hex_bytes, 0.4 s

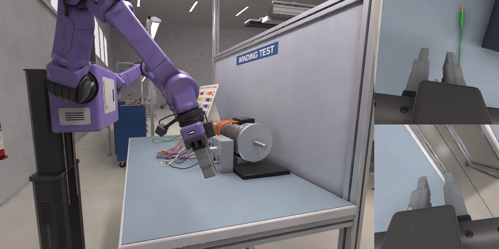R 54 184 492, 34 94 -6, -18 0 -98, 22. L -75 187 1653, 34 94 10, 28 0 -96, 22. Base. Camera 351, 0 14 99, 100 1 0

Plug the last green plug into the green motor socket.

800800800800800800C349ABA66A7A800800800C34800800800
